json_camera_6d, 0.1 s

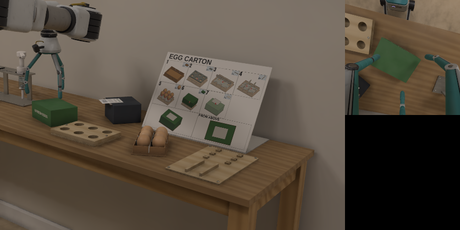R -458 -89 1894, -5 96 27, -63 -24 74, 148, tips 0 -80 200, 69 40 200, -70 40 199. Base. Camera 553, 5 -96 -27
{"arm": {"position": [-0.458, -0.089, 1.894], "rotation": [-0.774, 0.135, -0.619, -0.632, -0.240, 0.737], "gripper": 0.148, "thumb": [0.000, -0.080, 0.200], "index": [0.069, 0.040, 0.200], "middle": [-0.070, 0.040, 0.199]}, "base": [0.000, 0.000, 0.000]}

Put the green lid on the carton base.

{"arm": {"position": [-0.442, -0.073, 1.880], "rotation": [-0.774, 0.135, -0.619, -0.632, -0.240, 0.737], "gripper": 0.148, "thumb": [0.000, -0.080, 0.200], "index": [0.069, 0.041, 0.200], "middle": [-0.069, 0.040, 0.200]}, "base": [0.000, 0.000, 0.000]}
